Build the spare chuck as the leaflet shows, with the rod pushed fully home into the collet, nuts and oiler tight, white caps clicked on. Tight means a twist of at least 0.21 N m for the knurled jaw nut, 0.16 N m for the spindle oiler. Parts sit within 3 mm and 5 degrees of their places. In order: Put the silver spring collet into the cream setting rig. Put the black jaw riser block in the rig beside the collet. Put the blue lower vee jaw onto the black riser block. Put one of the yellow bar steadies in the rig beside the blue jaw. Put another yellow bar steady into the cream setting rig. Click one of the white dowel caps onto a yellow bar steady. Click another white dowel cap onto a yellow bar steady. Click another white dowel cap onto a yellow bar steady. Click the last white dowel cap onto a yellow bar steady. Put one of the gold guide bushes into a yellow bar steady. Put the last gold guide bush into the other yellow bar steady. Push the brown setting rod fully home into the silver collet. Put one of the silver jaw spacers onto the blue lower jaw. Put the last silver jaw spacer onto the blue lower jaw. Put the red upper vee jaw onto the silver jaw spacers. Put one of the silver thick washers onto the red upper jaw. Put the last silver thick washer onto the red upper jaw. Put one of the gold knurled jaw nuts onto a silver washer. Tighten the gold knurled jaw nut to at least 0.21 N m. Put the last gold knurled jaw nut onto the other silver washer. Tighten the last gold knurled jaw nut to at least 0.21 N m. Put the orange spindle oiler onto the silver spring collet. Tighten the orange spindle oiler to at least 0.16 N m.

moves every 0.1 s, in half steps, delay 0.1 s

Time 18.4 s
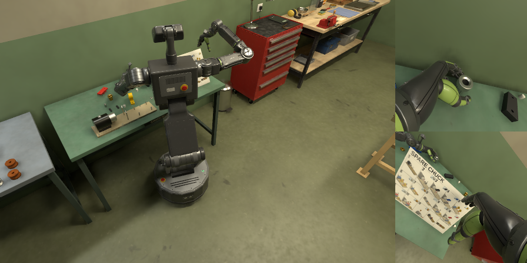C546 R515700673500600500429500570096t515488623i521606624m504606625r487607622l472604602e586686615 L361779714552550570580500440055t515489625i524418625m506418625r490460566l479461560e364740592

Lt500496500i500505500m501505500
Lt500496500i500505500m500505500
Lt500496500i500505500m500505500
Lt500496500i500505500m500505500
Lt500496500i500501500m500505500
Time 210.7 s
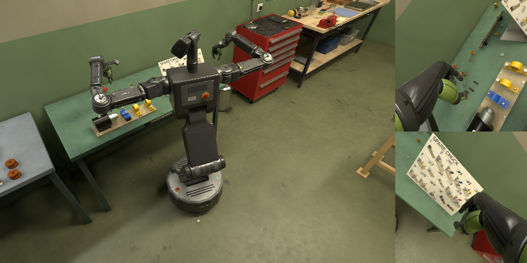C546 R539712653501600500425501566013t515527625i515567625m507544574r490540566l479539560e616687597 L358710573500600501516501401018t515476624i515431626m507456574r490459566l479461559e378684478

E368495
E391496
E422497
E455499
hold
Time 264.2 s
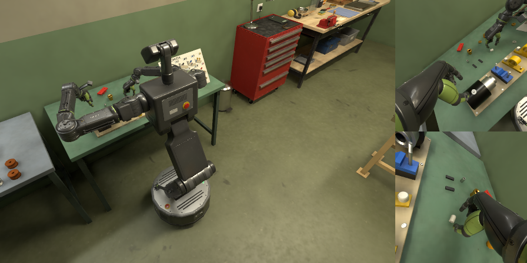C546 R369771619500600500402500480023t515520624i515573625m506544571r490541563l479540556e469714613 L334730540525596509537499407023t515480624i515427626m507456574r490459566l479461559e347692441

R584440511499514502500m500500502r500500502e589472548 L527548593508506483500
R587440511499514502500m500500501l500500502e587464541 L526548592508506483500
R587438511498514499500r500499501e585470530 L525550589506504485500
R586438510498514499500m500500501e581472522 L525552589506504485500
R586440512498514499500 L525554589506506485500
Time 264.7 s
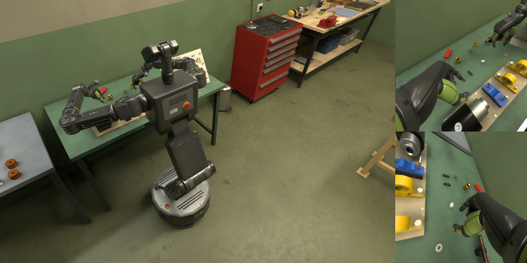C546 R392755622499600500400499494023t515520624i515573625m506543574r490540566l479539559e494706624 L341744566541590513532499405023t515480624i515427626m507456574r490459566l479461559e340703463

R586442512498514499500t500501500 L525556589506506485500e495544589
R589442512498514499500 L525556589508504483500e501542591
R589442512498514499500 L525556589508504483500
R589442512500514500500 L524556588506504485500
R589444512500514500500 L524556588506504485500
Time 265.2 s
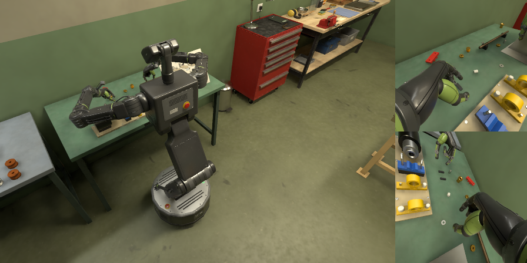C546 R415739625499600500400499507023t515520624i515573625m506543574r490540566l479539559e517699624 L349761591556581515527499404023t515480624i515427626m507456574r490459566l479461559e342716488

R590446513498516499500 L522556590506504485500
R592446512498516499500 L522556587505504484500
R592448512498514499500 L520548573505504486500
R592448512498514499500 L516538555504504491500
R590450510500516500500 L508518529
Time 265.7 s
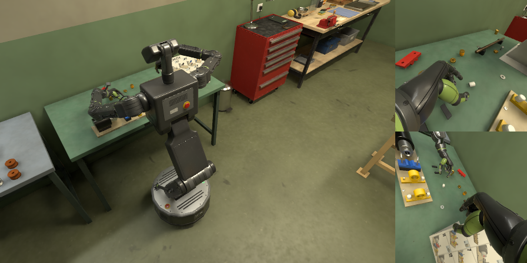C546 R440725629499600500402499522022t515521624i515573625m506543574r490540566l479539559e540693617 L355776614568572515522499403023t515480624i515427626m507456574r490459566l479461559e355726516

R590450510500516500500 L502502507
R590450510498514499500 L498496496502498501500
R586452510498514499500
R572458507501512498500
R555468507501510498500
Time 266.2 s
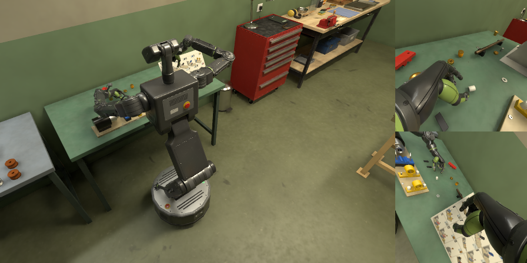C546 R464713632499600500407499536022t515521624i515573625m506543574r490540566l479539559e557689605 L356777616569571516522500403023t515480624i515427626m507456574r490459566l479461559e356726518

R530482503
L500498497
hold
hold
hold
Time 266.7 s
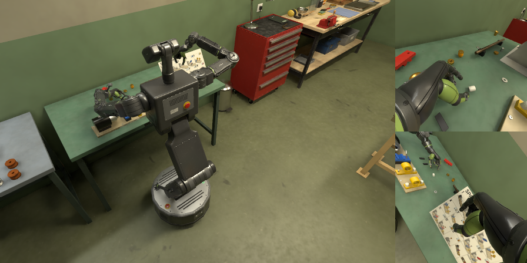C546 R470710633500600501408500539022t515521624i515573625m506543574r490540566l479539559e559689603 L356777616569571516522500403023t515480624i515427626m507456574r490459566l479461559e357726518

hold
L501496496
R498498493 L500496493
hold
R498498496
hold
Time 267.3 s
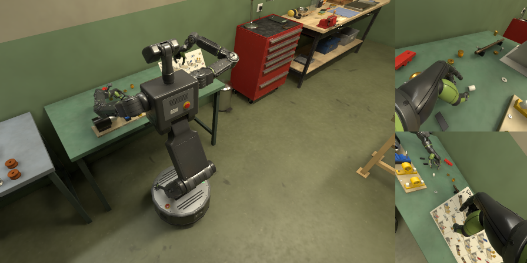C546 R469710633500600501408500539022t515521624i515573625m506543574r490540566l479539559e559689603 L356777616569571516522500403023t515480624i515427626m507456574r490459566l479461559e356727517

hold
L519518502
L537536508501498498500
L541540509
L534532505
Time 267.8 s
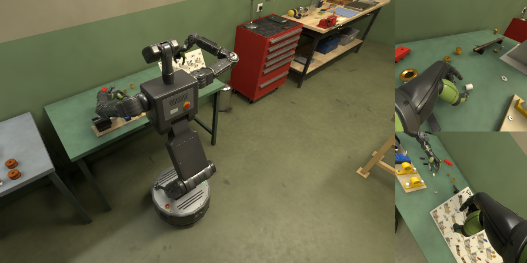C546 R469710633500600501408500539022t515521624i515573625m506543574r490540566l479539559e559689603 L362783618569571516523500403023t515480624i515427626m507456574r490459566l479461559e359730518

L519518502
hold
hold
Lt500494500i500506499
hold
Li500505500
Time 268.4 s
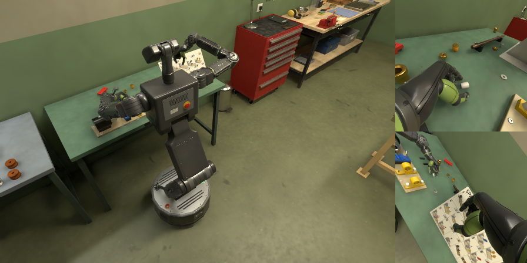C546 R469710633500600501408500539022t515521624i515573625m506543574r490540566l479539559e559689603 L364786618569571517523500403019t515477624i515430625m507456574r490459566l479461559e360732518

Lt500496500i500504500
Lt500496500i500504500
Li500505500
Lt500496500i500504500
Lt500496500i500504500
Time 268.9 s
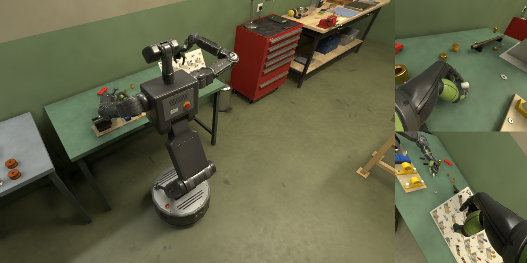C546 R469710633500600501408500539022t515521624i515573625m506543574r490540566l479539559e559689603 L364786618569571517523500403009t515471624i515436625m507456574r490459566l479461559e360732518

Lt500496500i501505500
Lt500501500i500501500
Lt500495498i501505498m500500499
Lt501489497i501510497m500500497r500500497l500500498
Lt501485496i502513496l501500497
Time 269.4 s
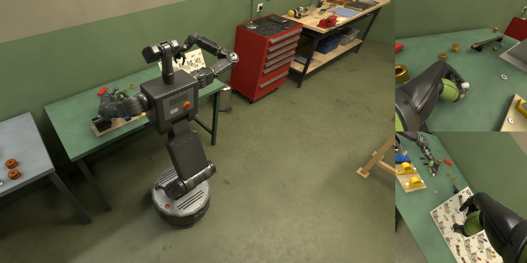C546 R469710633500600501408500539022t515521624i515573625m506543574r490540566l479539559e559689603 L364786618569571517523500403006t515469624i516440625m507456574r490459566l479461559e360732518

Li502512496m500500497r500500497
Lt501486496i502514495m500500497r500500497l501499497
Lm500500497
Lm500500497r500500497l500500498
L500494497m500500497r500500497l500500498
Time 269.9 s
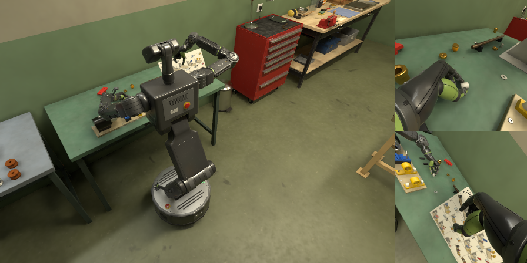C546 R469710633500600501408500539022t515521624i515573625m506543574r490540566l479539559e559689603 L364786618569571517523500403004t515467624i516440625m507456568r491459560l479460555e360732518

L501482498498498503500
L502470497494498511500m500500497r499499497l500499498e475476486
L504472498493498520500e470466487
L506482499491496528500m500500497
L507486500489496532500m500499498r500499499l500499499
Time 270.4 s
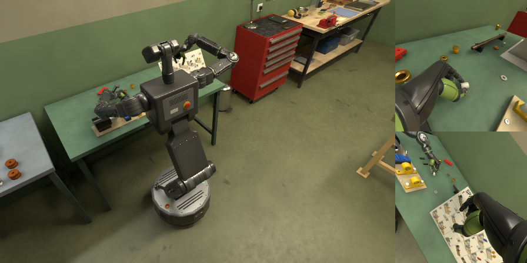C546 R469710633500600501408500539022t515521624i515573625m506543574r490540566l479539559e559689603 L364782618560578514525499403004t515467624i516440625m507456564r490459557l479459552e354725515

L507486500487496533500
L507488500487496533500
L504488501489496532500
L504488501489496532500
L507488500487496533500
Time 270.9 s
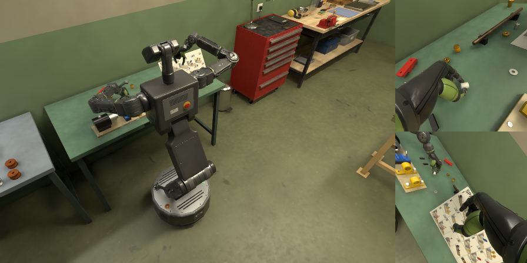C546 R469710633500600501408500539022t515521624i515573625m506543574r490540566l479539559e559689603 L365779619533594507529497404005t515467624i516440625m507455563r490458556l478459551e351713518

L509488502489496534500t502490497i502509497r500499499e509466532
L509488502490496533500t501492498i501507498e512468534
L506492502489496532500t502493498i501506498
L504496501487496533500t501494498m500500501r500500501
L507500500487498533500l500500501
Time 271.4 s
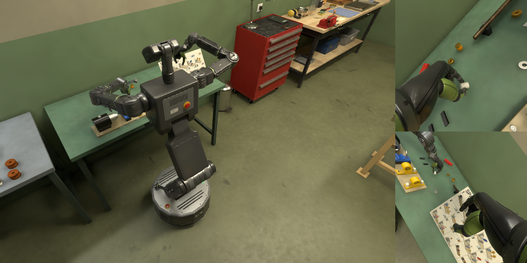C546 R470710633500600501408500539022t515521624i515573625m506543574r490540566l479539559e559689603 L366777620502600497533496406006t516468624i516439625m507455563r490457556l478459551e354706527

L507502500489498532500m500501502r500500502
L507506500489496532500i501506499
L507508500489496534500
L506508502489496534500
L504506501487496533500
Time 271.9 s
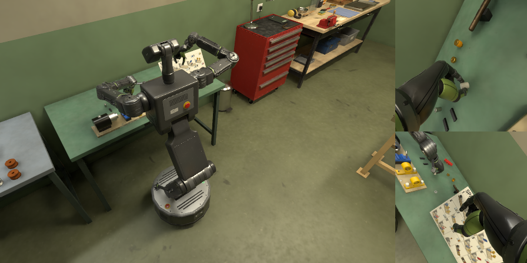C546 R469710633500600501408500539022t515521624i515573625m506543574r490540566l479539559e559689603 L366779620472595486537497407005t516468624i516439626m507456565r490457558l478459552e363705537

L506508499489496532500
L507508500489496532500e553506540
L507508500487496533500
L504506501489498532500
L506508499492498527500i501507498e549534522
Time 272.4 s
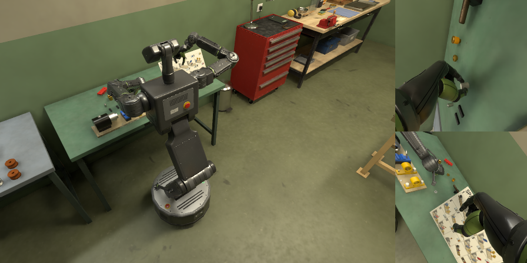C546 R469710633500600501408500539022t515521624i515573625m506543574r490540566l479539559e559689604 L367781621445580474541499409005t516468624i516439626m507456565r490457558l478459552e377708547

L504506498494498521500e539538512
L501502496496498512500t501492498i501508497
Li501509497m500499499r500500499
L500498497l501500499
Lm500499498r499500498
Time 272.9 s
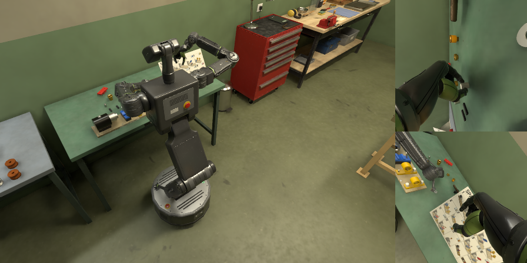C546 R469710633500600501408500539022t515521624i515573625m506543574r490540566l479539559e559689604 L367781621436571471542501409005t516468624i516440625m507455564r490457557l478459552e382712548

Li501508498
hold
hold
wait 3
L497498498
hold
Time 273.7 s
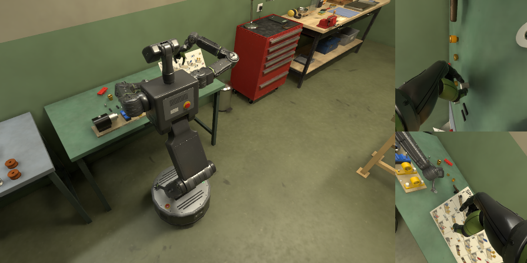C546 R469710633500600501408500539022t515521624i515573625m506543574r490540566l479539559e559689604 L367782621436571471542501409006t516468624i516440626m507455563r489457556l478459551e382712548

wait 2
L500500497
L500504497e504512498
L502506497e505518496
L500506497e506520495
L500506497500502500500e505514496
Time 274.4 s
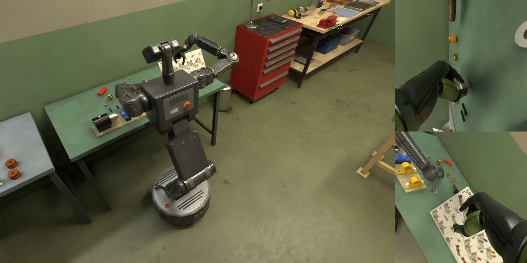C546 R469710633500600501408500539022t515521624i515573625m506543574r490540566l479539559e559689604 L367783621436571471542501409006t516468624i516440626m507455563r489457556l478459551e382716547

L500506497e505512496
L501506496e506514499
L500496497t501489497i501510496r500499500e503498502
Li502510496
L500498497
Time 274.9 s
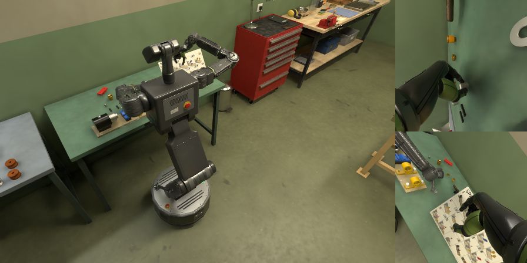C546 R470710633500600501408500539022t515521624i515573625m506543574r490540566l479539559e559689604 L367783621435571471541501409005t515468624i516440625m507455563r490457556l478459551e382716547

hold
hold
hold
Lt501493498i501506498
Lt500498500i500501500
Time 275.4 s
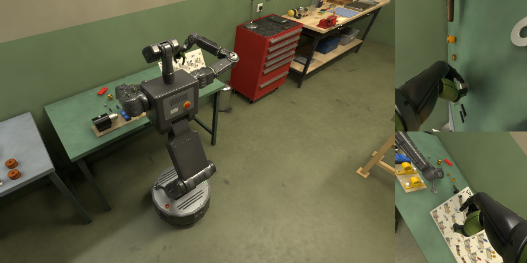C546 R469710633500600501408500539022t515521624i515573625m506543574r490540566l479539559e559689604 L367784621436571471541501409005t515468624i516440625m507455563r490457556l478459551e382716547

Lt500502500i500499500
Lt500504500i500497500
Lt500506500i500493500m500500501r500501501l500500501
Lt500510500i499488500m500502504r500502503l500501503
Lt500508500i499491500m499501506r501503504
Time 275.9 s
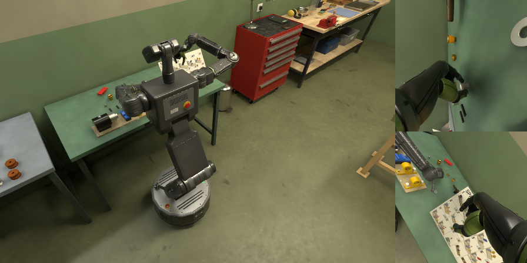C546 R469710633500600501408500539022t515521624i515573625m506543574r490540566l479539559e559689604 L367784621436571471541501409014t515473624i516434625m507455563r490457557l478459552e382716547

Lm499500506r500501506l501502505
Lm500500506r500501505l500500503
Lm500501505r500500504l500500503
Ll500500502
Lm500500502r500500502
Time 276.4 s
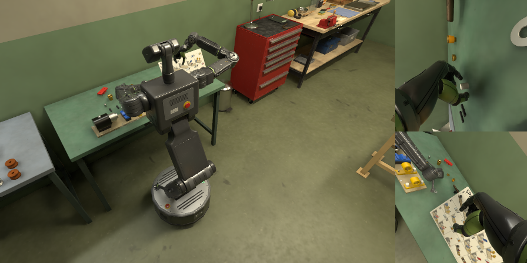C546 R469710633500600501408500539022t515521624i515573625m506543574r490540566l479539559e559689604 L367784621436571471541501409023t515480624i515427625m506457573r490460565l478460558e382716547

L504492498l500500501
L519476505l501500501e511500506
L530464510501498498500e515502506
L524464508505494494500e509502504
L512468504511490488500
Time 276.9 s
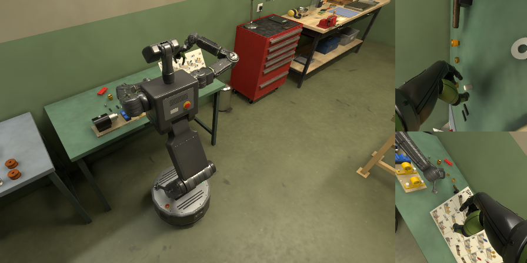C546 R470710633500600501408500539022t515521624i515573625m506543574r490540566l479539559e559689604 L372777623439574471544502410023t515480624i515427625m506457574r490460566l479460559e383716547

L497478498516486482500
L488486493519482479500
L487490490517482478500
L487490490517482478500
L486490492520482477500
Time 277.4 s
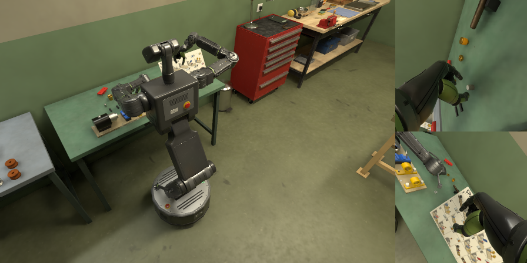C546 R469710633500600501408500539022t515521624i515573625m506543574r490540566l479539559e559689604 L371775623458587475557505418023t515480624i515427625m506457574r490460566l479460559e376716544

L486488492520484477500
L487490490519484479500
L487490490519482479500
L486490489517482478500
L486492489517482478500
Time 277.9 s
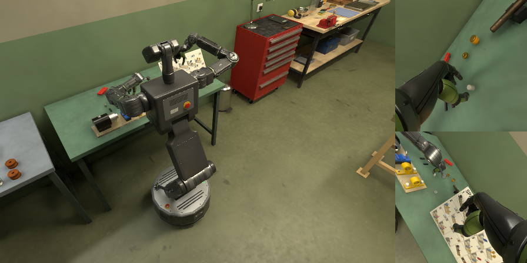C546 R469710633500600501408500539022t515521624i515573625m506543574r490540566l479539559e559689604 L368773621483598488572504431023t515480624i515427625m506457574r490460566l479460559e368717537

L487492490519482479500
L487492490519484479500e477502477
L489494492515488481500
L492494494510490487500
L496496495
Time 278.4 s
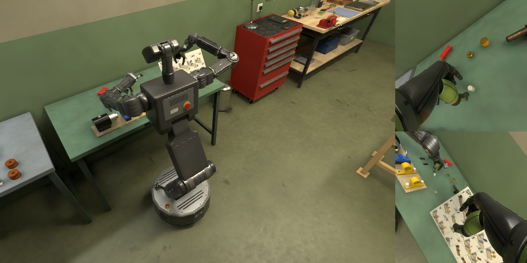C546 R469710633500600501408500539022t515521624i515573625m506543574r490540566l479539559e559689604 L366772620499600499581500441023t515480624i515427625m506457574r490460566l479460559e363719531

hold
hold
hold
hold
L500526497501502498500
L498552499503504500500
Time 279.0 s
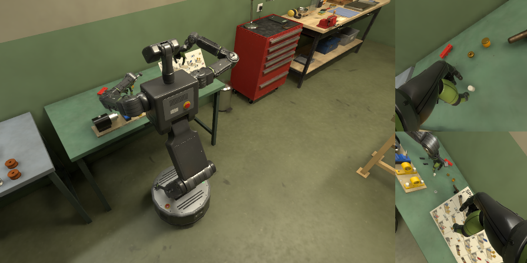C546 R470710633500600501408500539022t515521624i515573625m506543574r490540566l479539559e559689604 L366772620500600500581500441023t515480624i515427625m506457574r490460566l479460559e363720531

L498558499
L500546497
L500526497
hold
hold
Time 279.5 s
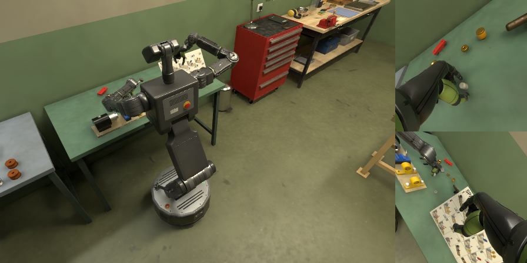C546 R469710633500600501408500539022t515521624i515573625m506543574r490540566l479539559e559689604 L366784620500600500580500440023t515480624i515427625m506457574r490460566l479460559e365725530

Lt500495500i500504500
hold
Lt500495500i500504500
Lt500496500i500504500
Lt500496500i500504500
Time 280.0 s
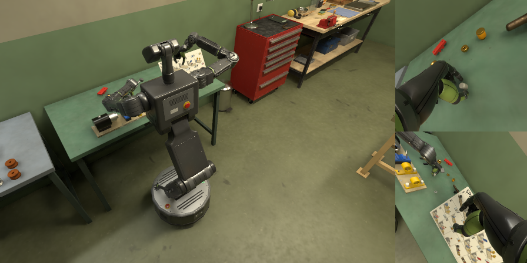C546 R469710633500600501408500539022t515521624i515573625m506543574r490540566l479539559e559689603 L366784620500600501580500440015t515474624i515432625m506457574r490460566l479460559e365725530

Lt500496500i500504500
Lt500496500i500504500
Lt500496500i500504500
Lt500496500i500504500
Lt500496500i500504500
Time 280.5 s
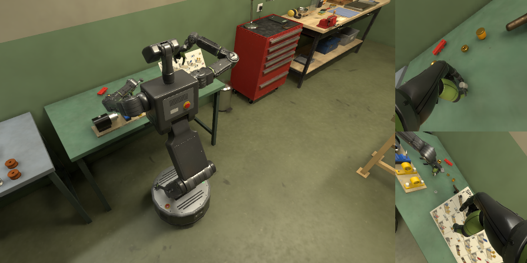C546 R469710633500600501408500539022t515521624i515573625m506543574r490540566l479539559e559689603 L366784620500600501580500440006t515468625i515438626m506457574r490460566l479460559e365725530

Lt500499500i500502500
Lt500494498i501507498m500500499r500500499l500500499
Lt501488496i502512496m500500497r500500497l500500497
Lt501486495i502513495
Lt501486496i502514496m500500497r500500497l501500498
L500494497m500500497r500500497l501499498
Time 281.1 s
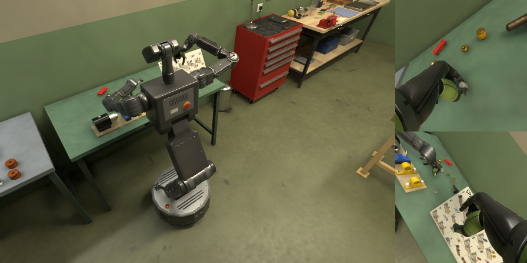C546 R469710633500600501408500539022t515521624i515573625m506543574r490540566l479539559e559689604 L366784620500600500580500440004t515467624i516439625m507456571r490460563l479460556e365725530

L500472497m500500497l500500498
L500448497t502486496i502513495m500500497r500500497l500500498
L499428494e483466502
L499416494m500500497r500499497l500499498e482458504
L500410497
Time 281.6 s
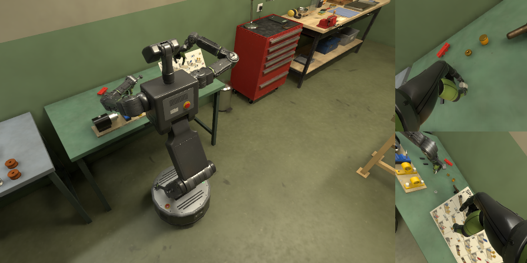C546 R469710633500600501408500539022t515521624i515573625m506543574r490540566l479539559e559689603 L365772620500600501580501440004t515467624i516440625m507456567r490460559l479460553e361718530

L500414497m500500497l500499498
L500430497498502499500r500499498
L500448497
L500470497m500499498r499499499l500499499
hold
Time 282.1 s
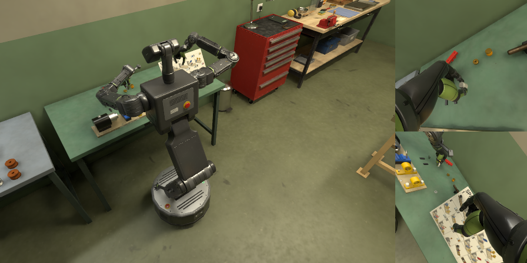C546 R470710633500600501408500539022t515521624i515573625m506543574r490540566l479539559e559689603 L365754620500600500579500439004t515467624i516439625m507456564r490458556l478459551e359711531

hold
Lr500499500
hold
B499496506
B496488517
L502498497 B494479530
